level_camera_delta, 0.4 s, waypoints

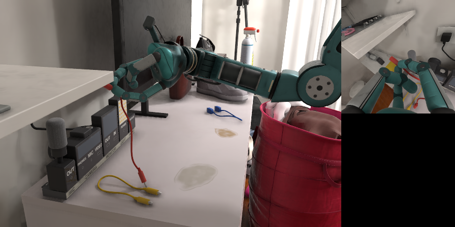R -112 154 610, -86 29 -43, -11 71 70, 14, tips 0 28 103, 7 4 149, -8 4 148. Base. Camera 405, 0 33 94, 100 0 0

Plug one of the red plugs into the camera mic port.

R465420535458540516486t500500501i492495495m510494493 B500500500
